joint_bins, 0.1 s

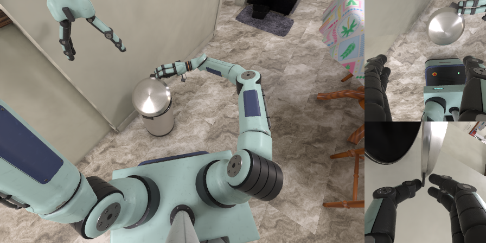R joints 28 86 50 56 -13 71 -153, 737 14 472, 0 98 -19, -42 17 89, 12, tips 0 -18 177, 15 16 178, -15 17 178. L joints -33 21 -25 80 -43 102 69, 566 216 802, 0 0 -100, 0 -100 0, 152, tips 0 92 177, 15 -91 178, -15 -91 178. Torso joints 100. Camera 33 -11 1166, 45 -8 -89, -17 -98 0

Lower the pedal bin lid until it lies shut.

128 135 128 119 130 133 129 19 128 128 128 128 128 128 128 128 128 128 128 128 128 128 128 128 255 128 128 128 128 128 128 128 128 128 128
